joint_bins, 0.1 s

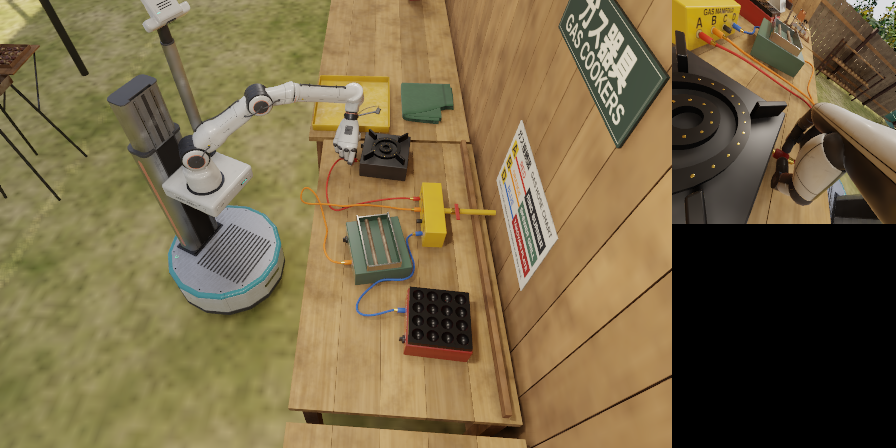R joints -47 53 54 -69 115 89, 601 402 853, 2 1 -100, 25 -97 0, 1, tips 26 51 154, 26 82 156, 9 64 88, -15 62 79, -31 60 72. Torso joints 423. Base. Camera 1221 -848 2212, -30 52 -80, 88 47 -2

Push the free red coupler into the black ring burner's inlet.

128 130 125 127 130 126 0 128 128 128 128 128 128 128 128 128 128 128 128 128 128 128 128 128 128 128
